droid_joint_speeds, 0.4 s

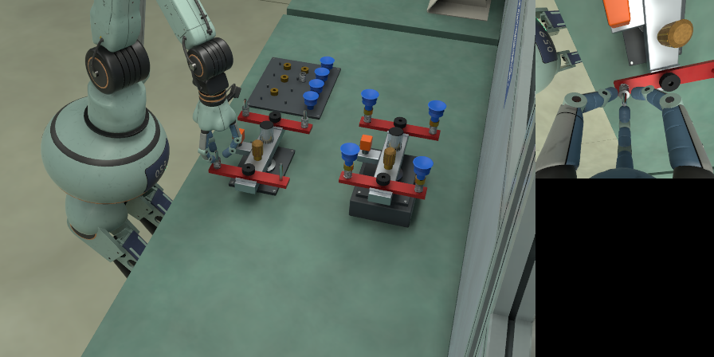R joints 27 -5 131 6 45 12, 270 -139 119, 1 0 -100, 73 -68 1, 25, tips 0 -20 146, 17 9 146, -19 11 146. Torso joints 230. Base. Camera 791 -1382 1230, -23 71 -66, 95 30 -1

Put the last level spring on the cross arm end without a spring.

[-0.53, -0.16, -0.18, -0.13, 0.31, 0.52, 0.76, 0.000, -0.002, 0.003, 0.000, 0.000, 0.000, 0.004, -0.001, 0.002, 0.000, 0.000, 0.000, 0.000]
